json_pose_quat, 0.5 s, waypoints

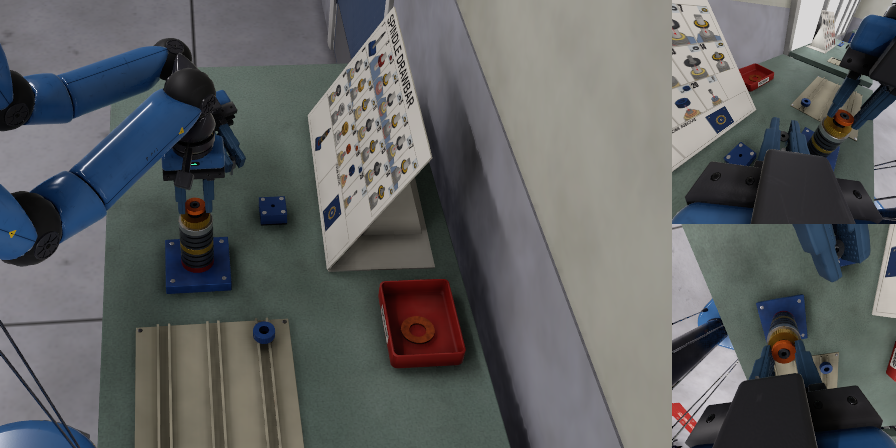R 451 160 1021, 0 0 -100, 100 2 0, 32. L 517 259 1020, 43 -83 -34, -89 -46 0, 14. Base. Camera 451 -1014 2175, 14 69 -71, 99 -13 6
{"right": {"position": [0.451, 0.160, 1.021], "rotation": [0.001, -0.701, -0.713, 0.000], "gripper": 0.032}, "left": {"position": [0.517, 0.259, 1.020], "rotation": [0.298, 0.699, -0.425, 0.491], "gripper": 0.014}, "base": [0.000, 0.000, 0.000]}

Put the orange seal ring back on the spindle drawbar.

{"right": {"position": [0.451, 0.160, 1.015], "rotation": [0.001, -0.702, -0.712, 0.000], "gripper": 0.000}, "left": {"gripper": 0.000}}
